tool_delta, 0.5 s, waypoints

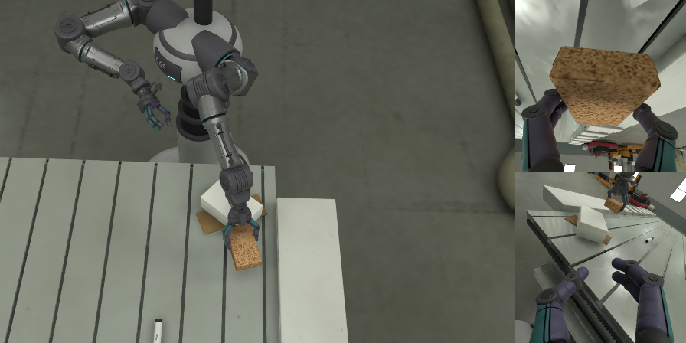R -163 1337 1068, 56 28 -78, -62 -48 -62, 22, tips 0 -17 96, 8 16 96, -8 16 96. L 54 1349 724, 13 88 -46, 96 1 28, 56, tips 0 34 96, 8 -33 97, -8 -33 97. Camera 1447, 6 82 57, 100 -7 0

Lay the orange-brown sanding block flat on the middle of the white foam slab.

R500500500500500500501t500500500i500500500m500500500 L595503449475498457486t500471494i500525496m500526495
